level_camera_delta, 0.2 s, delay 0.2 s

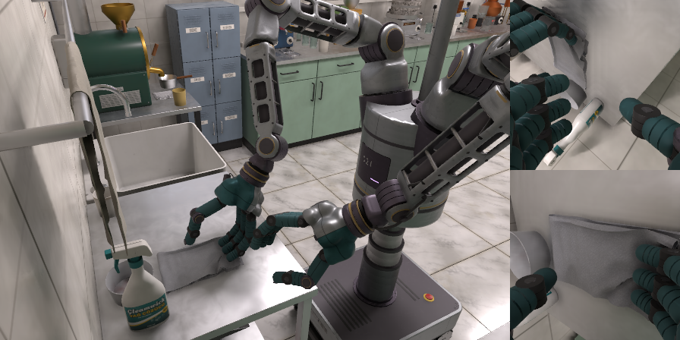R -139 768 842, -53 81 -25, 73 59 35, 109, tips 0 -70 232, 37 68 234, 0 68 235, -37 68 235. L 46 697 703, -76 63 14, 40 63 -67, 69, tips 0 50 232, 37 -47 234, 0 -47 234, -37 -48 234. Camera 1695, 0 52 86, 100 0 0

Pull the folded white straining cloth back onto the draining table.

R505502504501500500504t500500500i500500501m500504500r500503500 L500500500500500500500t500500500i500500500m500500500r500500500
